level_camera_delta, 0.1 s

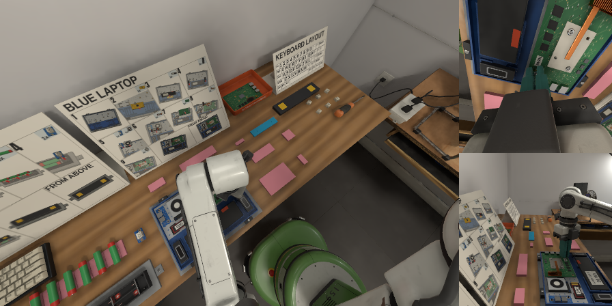R -3 526 83, 0 100 0, -89 0 45, 7. Base. Head -35 68. Camera 568, 0 93 38, 100 0 0

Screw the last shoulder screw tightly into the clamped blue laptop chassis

R500500500500545500493 B500500500
